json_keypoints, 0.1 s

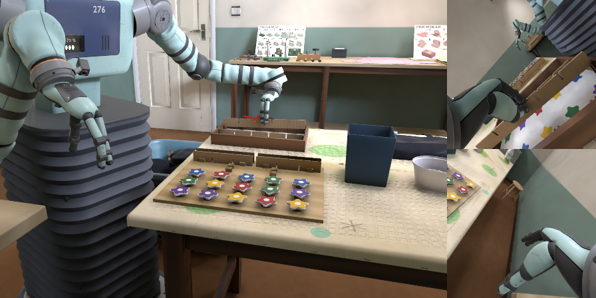R 420 -196 170, 0 0 -100, 100 0 0, 81, tips 13 -10 103, 18 89 104, 3 89 105. L 281 526 58, 15 -36 -92, -42 82 -39, 0, tips 12 -39 101, 18 -44 105, 3 -48 105. Base. Camera 936 -476 364, -61 73 -32, 77 64 0
{"right": {"points": [420.0, -196.2, 290.4, 369.5, -196.3, 170.5, 470.1, -196.4, 170.3], "thumb": [12.6, -10.3, 103.3], "index": [17.8, 89.0, 104.3], "middle": [3.4, 89.5, 105.3]}, "left": {"points": [262.6, 569.0, 168.1, 276.6, 534.0, 53.7, 284.9, 517.6, 61.5], "thumb": [11.6, -39.0, 101.5], "index": [18.0, -43.8, 105.5], "middle": [3.4, -48.2, 104.7]}, "base": [0.0, 0.0, 0.000]}

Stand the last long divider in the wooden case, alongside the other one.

{"right": {"points": [419.9, -196.3, 290.4, 369.5, -196.3, 170.5, 470.1, -196.4, 170.4]}, "left": {"points": [262.1, 567.3, 167.3, 276.9, 532.3, 53.0, 285.3, 515.9, 60.9], "thumb": [15.2, -65.8, 84.6], "index": [15.3, -22.5, 93.5], "middle": [4.1, -35.1, 96.9]}, "base": [0.1, 0.1, 0.000]}
